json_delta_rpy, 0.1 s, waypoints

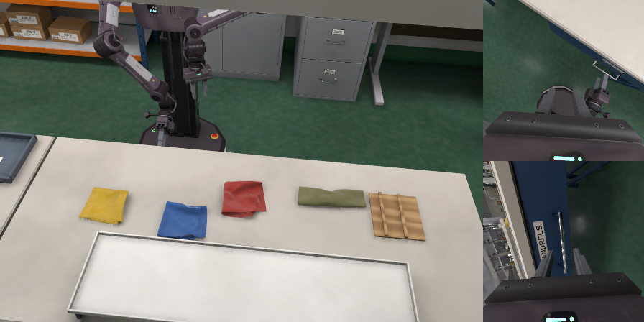R 510 33 725, 87 0 -50, -50 0 -87, 39. L 425 199 962, 12 6 -99, 44 -90 0, 34. Base. Camera 1907 477 2130, -69 -4 -72, -9 100 3

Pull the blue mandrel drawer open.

{"right": {"position": {"x": 34.6, "y": -0.4, "z": -19.6}, "rotation": {"roll": -0.7, "pitch": 0.2, "yaw": 0.4}, "grip": 0.33}, "left": {"position": {"x": -0.4, "y": -1.0, "z": 0.4}, "rotation": {"roll": 0.0, "pitch": -0.1, "yaw": -0.2}}, "base": {"forward": 0.3, "left": 0.0, "turn_left": 0.0}}
